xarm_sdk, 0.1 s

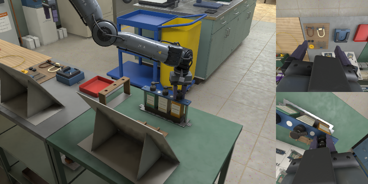R 395 -574 147, 0 1 -100, 76 -65 0, 29. L 264 381 358, 0 0 -100, 0 -100 0, 94. Base. Camera -417 -1161 782, 58 62 -53, 73 -69 -1
right.set_servo_cartesian([394.8, -573.9, 146.5, -179.8, -0.2, 49.5])
right.set_gripper_position(259)
left.set_servo_cartesian([263.6, 381.0, 358.2, -180.0, 0.0, 0.0])
left.set_gripper_position(850)
base.move(0.0, 0.0, 0.0)

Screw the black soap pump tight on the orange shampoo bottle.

right.set_servo_cartesian([394.7, -573.7, 144.6, -180.0, -0.2, 28.7])
right.set_gripper_position(0)
